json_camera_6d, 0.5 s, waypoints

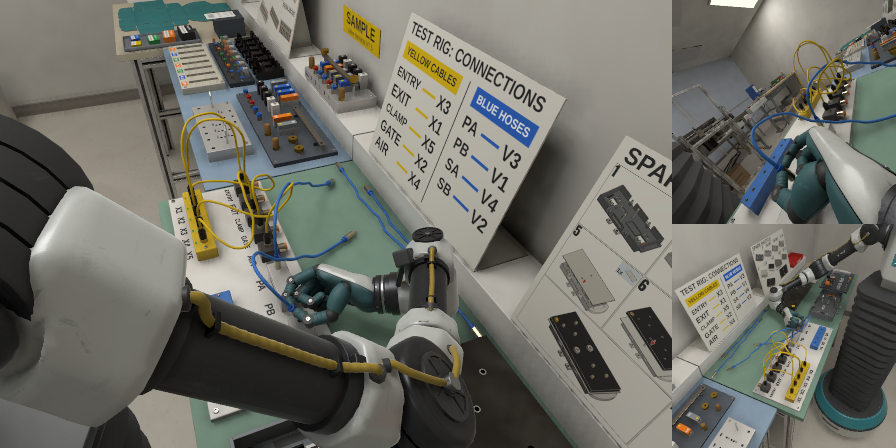R -73 137 713, -82 55 -19, -54 -59 60, 0, tips 19 36 106, 19 55 108, 6 45 62, -10 43 56, -22 41 51. Base. Camera 1480, 0 -77 -64
{"arm": {"position": [-0.073, 0.137, 0.713], "rotation": [-0.217, -0.594, -0.774, -0.536, -0.591, 0.604], "gripper": 0.000, "thumb": [0.019, 0.036, 0.106], "index": [0.019, 0.055, 0.108], "middle": [0.006, 0.045, 0.062], "ring": [-0.010, 0.043, 0.056], "little": [-0.022, 0.041, 0.051]}, "base": [0.000, 0.000, 0.000]}

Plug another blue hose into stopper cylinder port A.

{"arm": {"position": [-0.071, 0.143, 0.720], "rotation": [-0.219, -0.594, -0.774, -0.536, -0.590, 0.604], "gripper": 0.000, "thumb": [0.020, 0.056, 0.092], "index": [0.023, 0.036, 0.093], "middle": [0.006, 0.045, 0.062], "ring": [-0.010, 0.043, 0.056], "little": [-0.021, 0.041, 0.051]}, "base": [0.000, 0.000, 0.001]}
